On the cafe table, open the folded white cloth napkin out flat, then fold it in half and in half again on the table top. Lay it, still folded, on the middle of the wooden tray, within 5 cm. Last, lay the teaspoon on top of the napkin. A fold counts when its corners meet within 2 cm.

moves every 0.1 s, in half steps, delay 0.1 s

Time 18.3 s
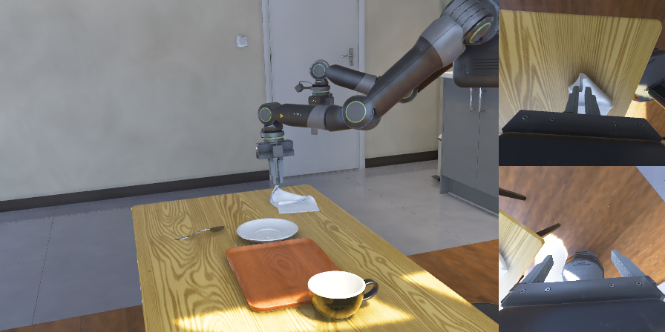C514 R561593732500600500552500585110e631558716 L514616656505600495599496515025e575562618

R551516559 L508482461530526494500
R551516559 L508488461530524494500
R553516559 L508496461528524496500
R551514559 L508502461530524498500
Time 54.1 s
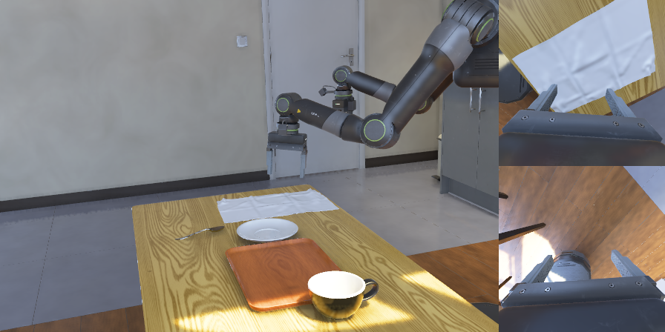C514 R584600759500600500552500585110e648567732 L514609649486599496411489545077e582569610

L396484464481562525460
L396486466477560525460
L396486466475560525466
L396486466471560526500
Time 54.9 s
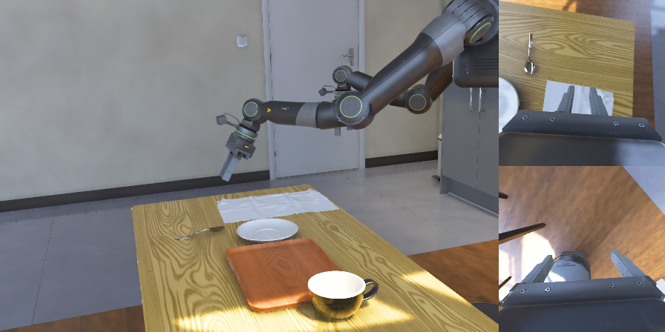C514 R584600759500600500552500585110e648567732 L472605635450586489476499597028e567555610

hold
hold
hold
hold
R502504500 L504502500
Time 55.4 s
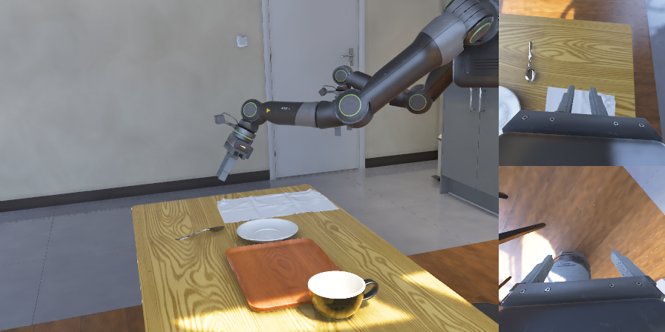C514 R584600759500600500552500585110e648567732 L471604634448585488478500598028e567554611

R502516500e496512502 L504514500e494510508
R504532500e496530502 L504530500e494526506
R504544500e496538502 L504542500e494534508
R502548500e496538502 L502546500e495532510
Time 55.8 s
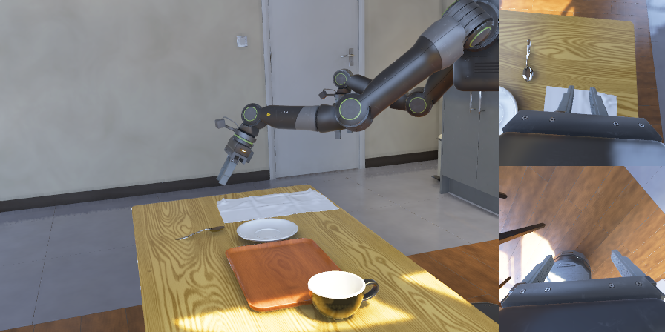C514 R584605759500600500552500585110e648573732 L471610634448585488478500598028e567560611

R502544500e496536502 L504542500e494532508
R502538500e496534502 L504536500e496532506
R504532500e494534504 L504530500e494532506
R504522500e492532506 L504520500e494532504
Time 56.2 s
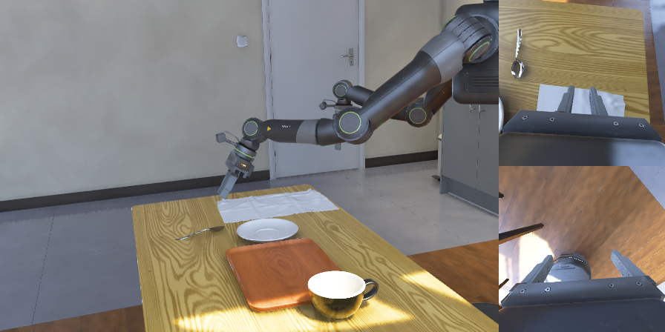C514 R584615759500600500552500585110e649582732 L471620634448585488478500598028e567569611

hold
hold
R502498500
hold
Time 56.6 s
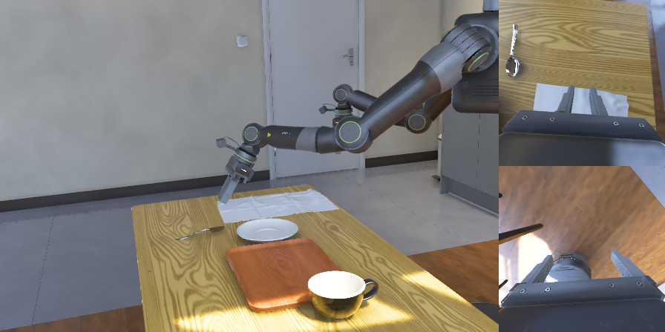C514 R584617759500600500552500585110e648585732 L471622635448585488478500598028e567572611

L504500500
L504504500
L504518504500504500500
L506530506500506500500
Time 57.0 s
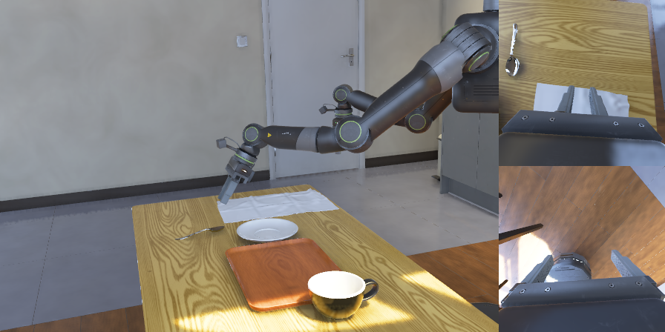C514 R584617759500600500552500585110e648585732 L471623635448585489479500598028e567572611

L506532504500504500500
L504526500
L504510500
hold
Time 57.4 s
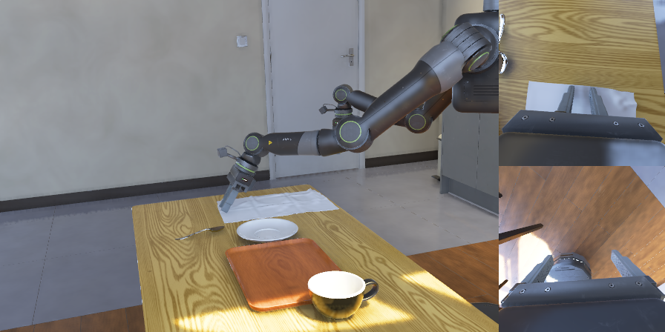C514 R584617759500600500552500585110e648585732 L471629635448585490481500598028e567572612

L506504498500500498490
L506504500500500498490
L506504500500500498490
L506504498500500498490
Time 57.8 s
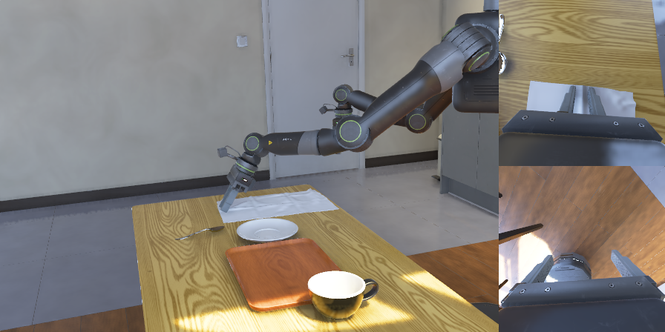C514 R584617759500600500552500585110e648585732 L471629635448585490481500598018e567572612

L506504498500500498491
L506504498500500500491
L506504498500500500491
L506504498500498498492
hold
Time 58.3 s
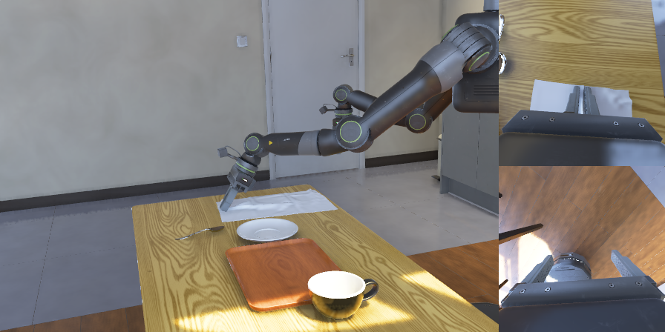C514 R584617759500600500552500585110e648585732 L471629635448585490482500598009e567572612

hold
L506504498500500500495
hold
L506504498500500498500
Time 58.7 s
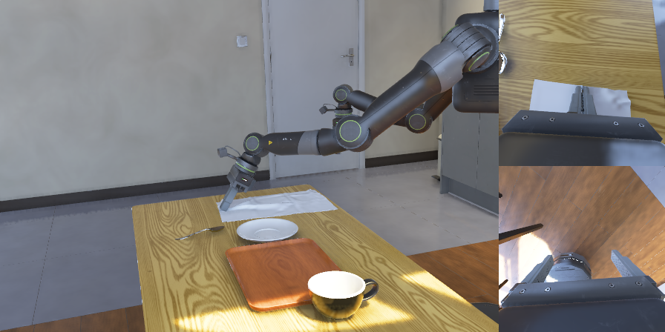C514 R584617759500600500552500585110e648585732 L471629635448585490481500598002e567572612

hold
L504500498
L496490496
L490478495
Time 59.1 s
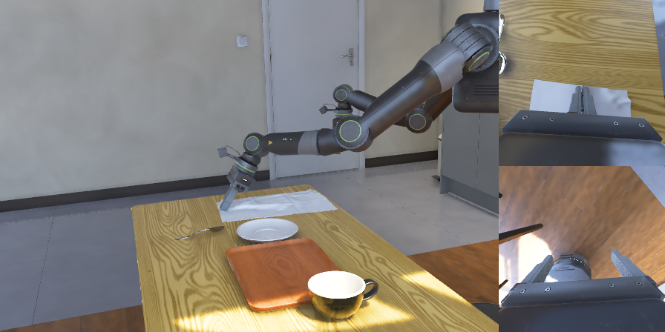C514 R584617759500600500552500585110e648585732 L471629635448585490481500598002e567572612

L486468495
L490470495
L496480498
hold
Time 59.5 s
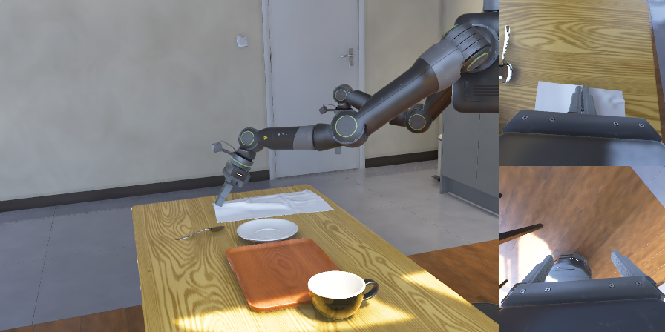C514 R584617759500600500552500585110e648585732 L468624634449585490481500598002e564568613

hold
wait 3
L506496500
hold
hold
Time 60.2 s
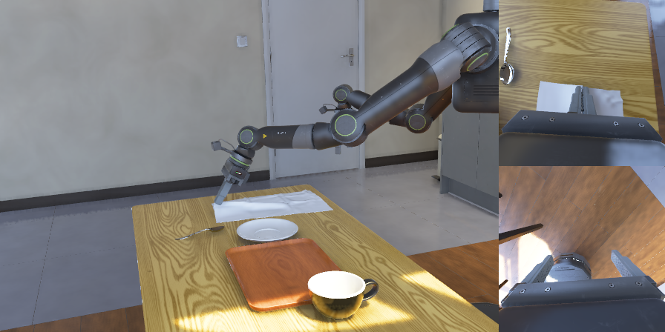C514 R584617759500600500552500585110e648585732 L468623634448585490481500598002e564568612

L522468503
L542440508
L552432507
L555434509
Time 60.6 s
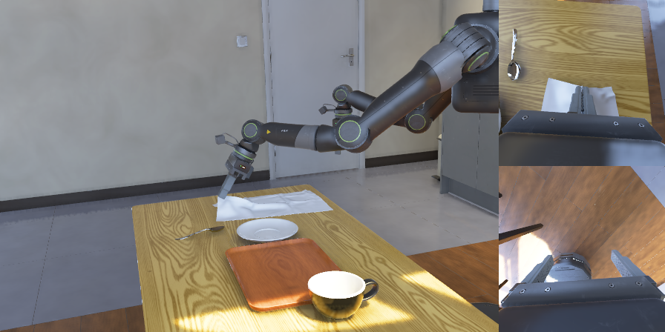C514 R584617759500600500552500585110e648585732 L473615635448585490481500598002e569574607

L557440511500498498500
L561446513
L565454514
L571464514500500498500
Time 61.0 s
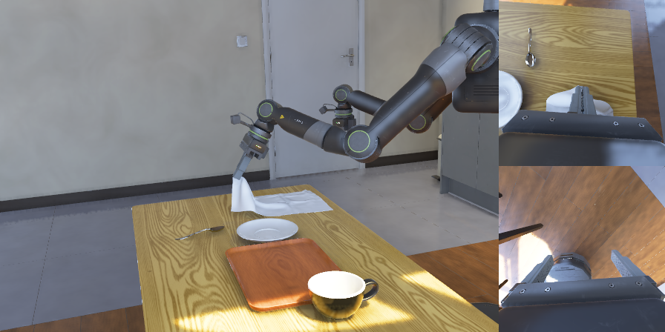C514 R584617759500600500552500585110e648585732 L484604638449585490481500598002e572578605

L577478516
L579492516500498498500
L577510516
L573526516
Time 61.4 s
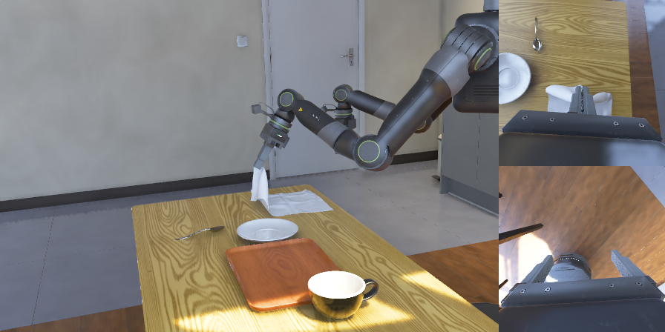C514 R584617759500600500552500585110e648585732 L502600641449586490480500598002e582588607

L569540514500500498500
L563548510
L559554511
L553552511500498498500
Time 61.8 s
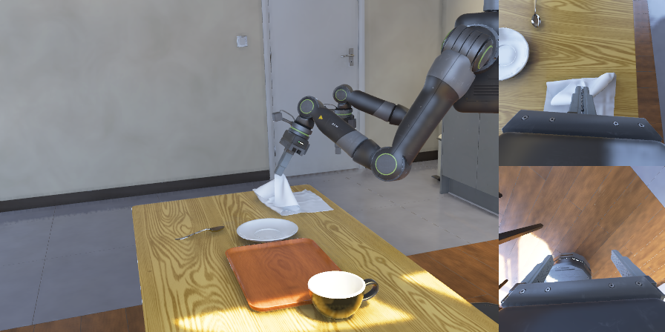C514 R584617759500600500552500585110e648585732 L517609644450586490480500598002e597597610

L532530506
L512508501500500500500
hold
hold
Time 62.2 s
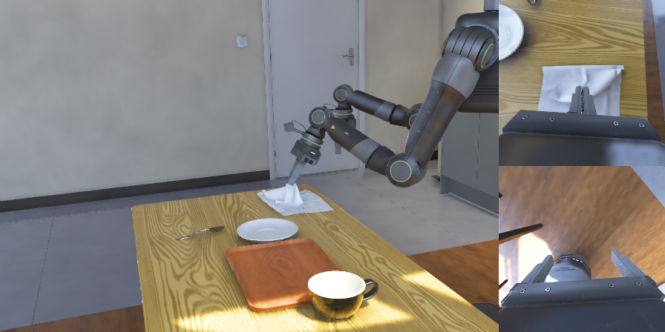C514 R584618759500600500552500585110e648585732 L522615646451587490479500598002e602599611

hold
hold
L500500498
L498500498
hold
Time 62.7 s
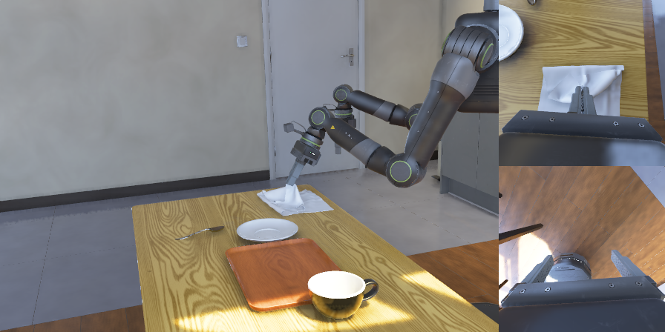C514 R584617759500600500552500585110e648585732 L522615645451587490479500598002e602599611

hold
hold
L526512505
L551528509500500498500
L559534509500500496500
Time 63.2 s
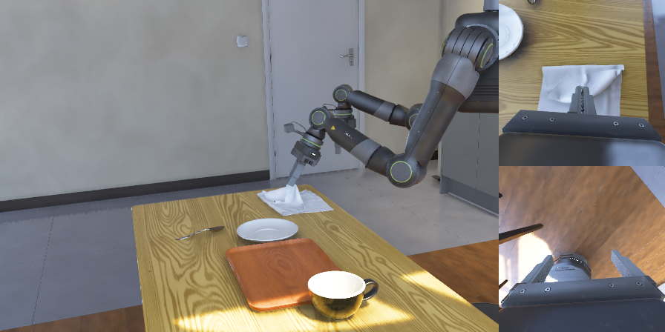C514 R584618759500600500552500585110e648585732 L524616646451587490479500598002e604600612

L559532511
L559534511502500498500
L553530509502500498500
L532518504500500498500
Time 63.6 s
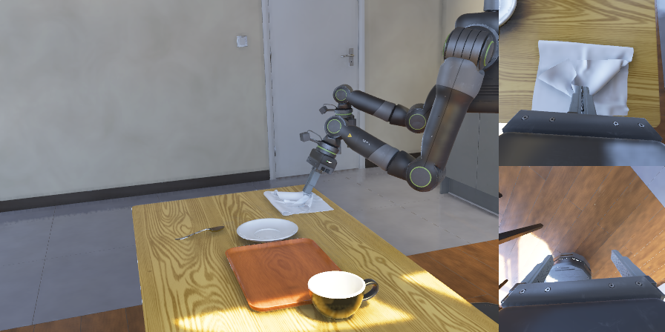C514 R584618759500600500552500585110e648585732 L537624648453588490479500598002e619603616

hold
hold
hold
hold
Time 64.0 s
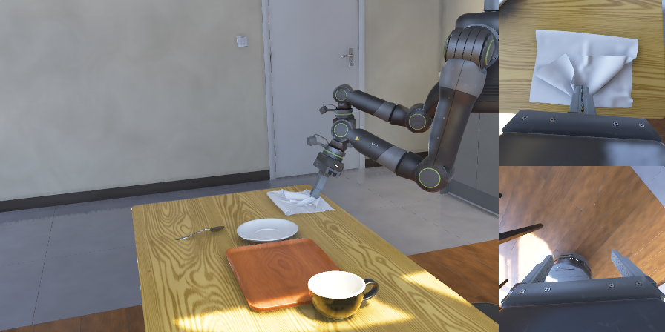C514 R584618759500600500552500585110e648585732 L541627649454588490479500598002e623604617

L474472493
L445448487
L435440486
L435440486
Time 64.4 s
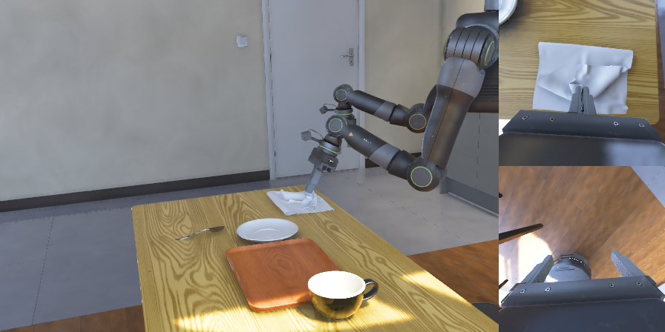C514 R584617759500600500552500585110e648585732 L533620647454588490479500598002e610601613

L435440486500500502500
L435440486
L435442484
L433444484
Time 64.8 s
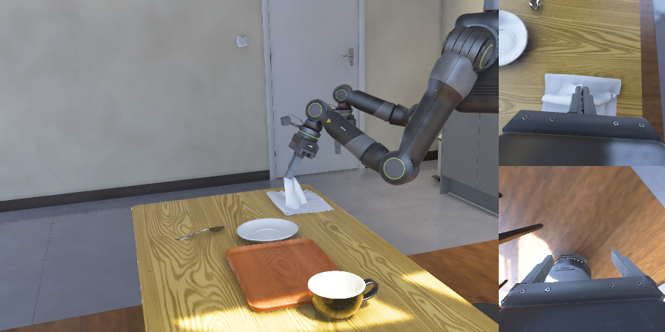C514 R584617759500600500552500585110e648585732 L519608645453588490479500598002e595596610

L429452484
L425462484500500502500
L421476482
L427490484
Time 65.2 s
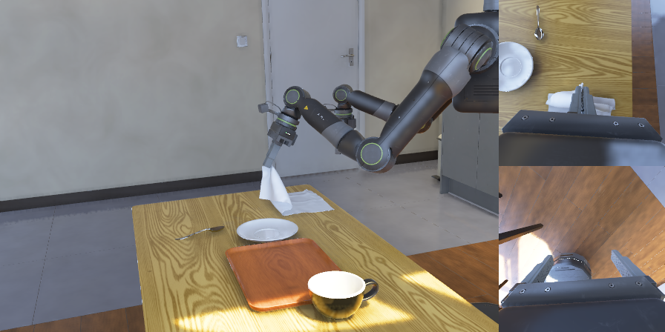C514 R584617759500600500552500585110e648585732 L501598641453588490479500598002e576582605

L480512495
L537530508
L563538512
L563540512500500500500
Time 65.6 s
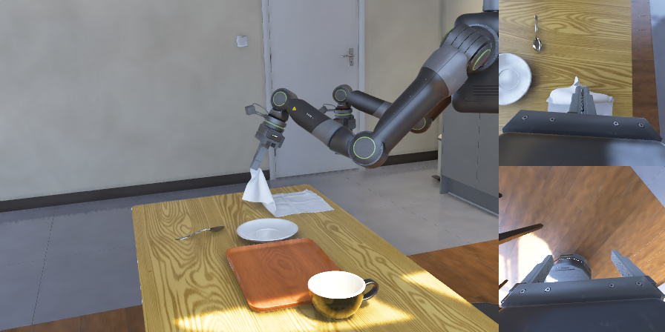C514 R584617759500600500552500585110e648585732 L499602640453588490479500598002e580586605

L561544513500500498500
L559544511
L559544511
L559544511500500498500
